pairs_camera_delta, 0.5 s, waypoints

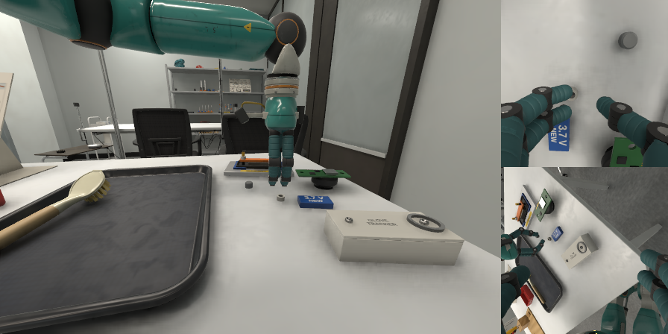R 369 -74 111, -47 60 64, 56 77 -31, 109, tips 0 -64 145, 12 63 146, -12 62 147. L 55 16 370, 0 95 30, 6 -30 95, 24, tips 0 21 145, 12 -20 146, -12 -20 147. Base. Head 22 17. Camera 922, 0 -96 -29

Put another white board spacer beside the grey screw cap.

R: position x=+0 y=+0 z=+0 grip=+1 thumb thumb_x=+0 thumb_y=+0 thumb_z=+0 index index_x=+0 index_y=+0 index_z=+0 middle middle_x=+0 middle_y=-1 middle_z=+0 | L: position x=-43 y=-66 z=+82 rotation rx=+0.1 ry=+0.1 rz=+0.1 grip=+2 thumb thumb_x=+0 thumb_y=+1 thumb_z=+0 index index_x=+0 index_y=-2 index_z=+0 middle middle_x=+0 middle_y=-1 middle_z=+0 | base forward=+0 left=+0 turn_left=+0.0 | head pan=+0.2 tilt=-0.1
